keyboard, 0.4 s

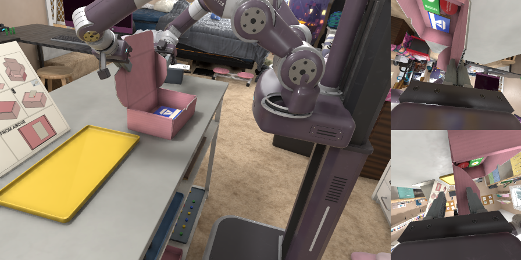R -123 331 1086, -22 51 -83, 96 -5 -28, 50. L -194 271 891, 24 64 73, -96 7 25, 7. Base. Camera 1283, 5 47 88, 100 -10 0

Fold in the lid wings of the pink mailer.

R> d1 s4 q1 x4 L> x7
